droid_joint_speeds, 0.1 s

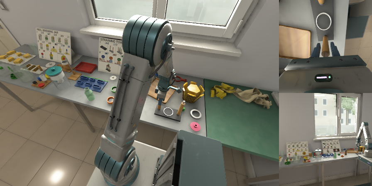R joints 102 25 -1 120 1 35 -102, -32 -418 116, 1 0 -100, 3 100 0, 34. Torso joints 500. Base. Head -72 49. Camera -52 76 734, 21 -63 -75, -95 -32 0

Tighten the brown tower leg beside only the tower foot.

[0.42, 0.02, 0.51, -0.01, -0.41, 0.03, -1.80, 0.69, 0.000, 0.000, 0.000, 0.00, 0.00, 0.00]
